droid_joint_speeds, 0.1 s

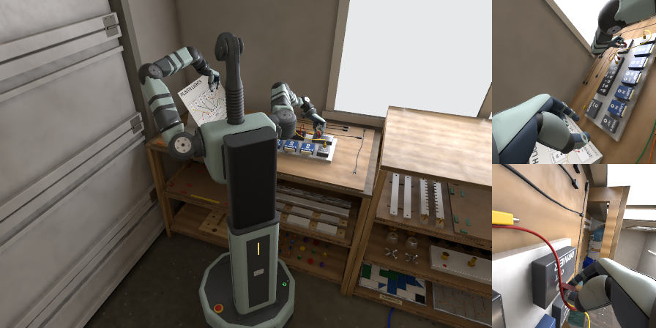R joints 100 20 -33 62 39 -72 35, 320 -566 79, -59 35 -73, -49 -87 -2, 0, tips 13 31 104, 13 49 106, 6 38 53, -8 36 47. L joints 142 15 67 87 42 -35 -52, 483 -39 379, -1 0 -100, -54 84 0, 13, tips 13 -21 104, 13 -57 105, 5 -37 62, -9 -34 55. Torso joints 713. Base. Camera -982 333 996, 77 -27 -58, -35 -93 -3

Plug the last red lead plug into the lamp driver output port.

[0.00, 0.00, 0.00, 0.00, 0.00, 0.00, 0.00, 1.00, 0.000, 0.000, 0.000, 0.000, 0.000, 0.000, 0.000, 0.000, 0.000, 0.000, 0.000, 0.000, 0.00, 0.00, 0.00, 0.00, 0.00, 0.00, 0.00, 0.83, 0.000, 0.000, 0.000, 0.000, 0.000, 0.000, 0.000, 0.000, 0.000, 0.000, 0.000, 0.000, 0.000, 0.000, 0.000, 0.00]
